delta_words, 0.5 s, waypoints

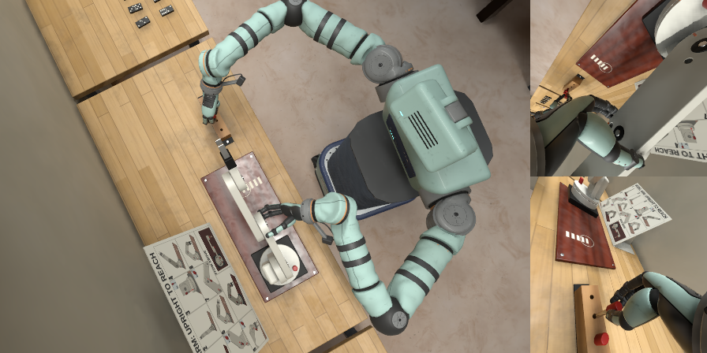R -161 1155 365, 0 100 0, -37 0 -93, 9, tips 13 29 104, 18 50 105, 3 50 105. L 1 999 15, -88 0 -48, 31 -76 -57, 66, tips 13 2 105, 18 -77 105, 4 -77 105. Base. Camera 2055, 0 99 14, 100 0 0

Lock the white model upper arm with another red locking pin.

R up 9 tipaway 0 close 9t501509498i500495498m500499499 L away 1 tipaway 0 close 15t497464497i499523498m500512498 B500500500
